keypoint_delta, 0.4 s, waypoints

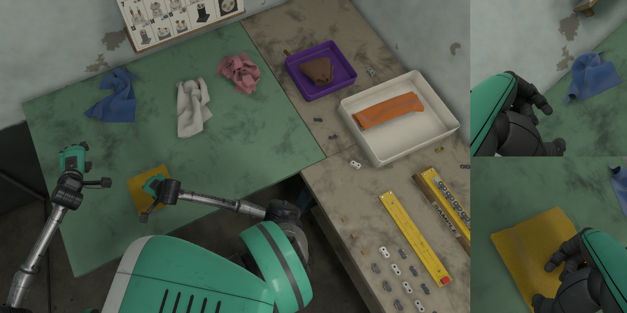R -262 1203 356, 9 99 -6, -78 11 62, 19, tips 15 24 124, 15 71 126, 6 44 74, -10 40 66, -21 39 60. L -470 1065 452, -9 91 41, 18 42 -89, 20, tips 15 -23 124, 15 -71 125, 6 -43 74, -10 -40 66, -21 -39 60. Base. Camera 2042, 0 92 39, 100 0 0

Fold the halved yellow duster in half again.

R519501462497499501504499496t500501500i500499499m500500500r500500499l500500500 L500500500501502496499498504t500499500i500501500m500500500r500500500l500500500 B500500500
